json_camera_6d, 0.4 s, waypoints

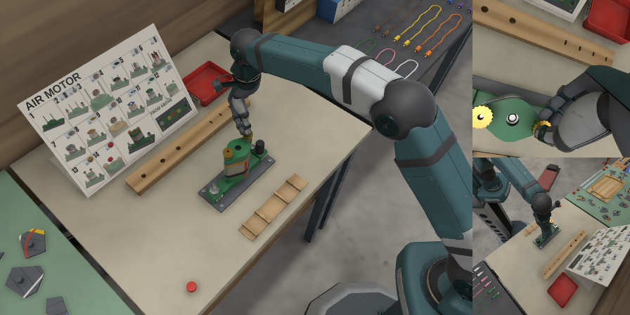R 24 -70 1021, 23 92 33, -30 -25 92, 8, tips 15 37 124, 21 59 126, 4 61 125. Base. Camera 964, 0 -58 -82
{"arm": {"position": [0.024, -0.070, 1.021], "rotation": [-0.926, 0.310, -0.217, -0.301, -0.255, 0.919], "gripper": 0.008, "thumb": [0.015, 0.037, 0.124], "index": [0.021, 0.059, 0.126], "middle": [0.004, 0.061, 0.125]}, "base": [0.000, 0.000, 0.000]}

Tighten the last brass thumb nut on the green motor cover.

{"arm": {"position": [0.031, -0.070, 1.021], "rotation": [-0.878, -0.390, 0.277, 0.382, -0.224, 0.897], "gripper": 0.000, "thumb": [0.016, 0.042, 0.123], "index": [0.021, 0.054, 0.124], "middle": [0.004, 0.059, 0.125]}, "base": [0.000, 0.000, -0.001]}
